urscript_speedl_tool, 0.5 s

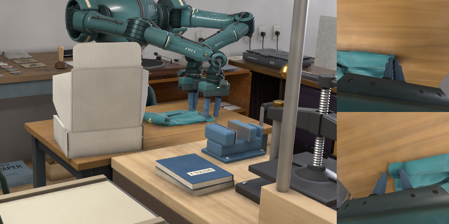R 179 536 1907, -5 100 -2, -86 -5 -50, 34. L 114 542 2000, 0 99 -16, 93 6 37, 4. Base. Camera 561, 1 27 96, 100 -4 0

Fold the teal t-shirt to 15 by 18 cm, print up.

speedl(in_tool([0.000, 0.000, 0.009, -0.03, 0.00, 0.00]), a=5) # right
rq_move(177) # right
speedl(in_tool([0.000, 0.000, 0.000, 0.00, 0.00, 0.00]), a=5) # left
rq_move(245) # left
set_base([0.000, 0.000, 0.000])
